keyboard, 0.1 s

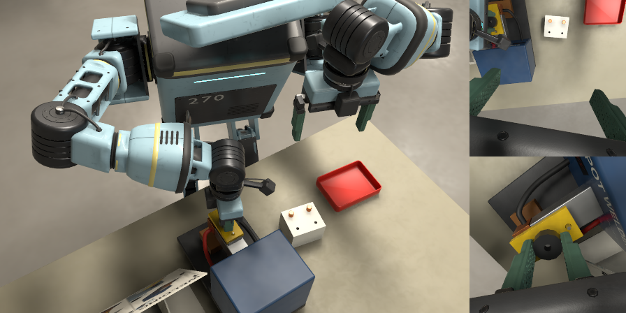R -1 918 539, 0 100 0, 20 0 -98, 32. L 180 625 555, 0 100 0, 98 0 21, 110. Base. Camera 1091, 1 79 62, 100 -2 0

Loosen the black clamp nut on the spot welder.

R> q11 x10
